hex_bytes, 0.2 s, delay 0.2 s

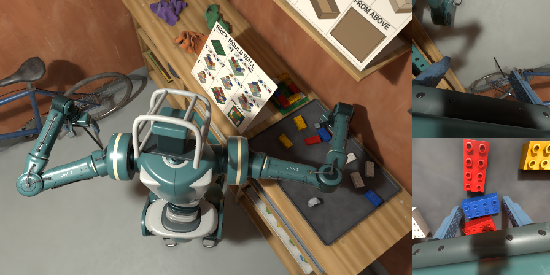R 534 1293 622, 0 100 1, -53 -1 85, 78. L -519 1202 597, 0 100 0, -100 0 4, 110. Base. Camera 1320, 0 91 42, 100 0 0

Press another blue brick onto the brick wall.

8027FC7FC80080080080C800800800800800800000800800800
